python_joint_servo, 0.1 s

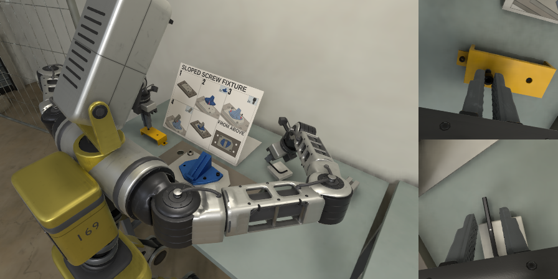R joints 84 42 -96 78 -73 55 -40, 562 -155 54, 18 47 -87, 93 -36 0, 30. L joints 96 76 -106 110 88 -80 35, 388 365 59, 0 0 -100, 2 -100 0, 11. Torso joints 380. Base. Camera -119 -455 713, 58 52 -63, 66 -75 -1
right.servo_j([1.472, 0.724, -1.679, 1.354, -1.274, 0.958, -0.696])
right.gripper.move(0.030)
left.servo_j([1.681, 1.329, -1.851, 1.916, 1.540, -1.396, 0.607])
left.gripper.move(0.011)
torso.move(0.380)
base.move(0.000, 0.000, 0.000)

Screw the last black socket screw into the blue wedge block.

left.servo_j([1.767, 1.328, -1.898, 1.923, 1.572, -1.425, 0.607])
left.gripper.move(0.000)
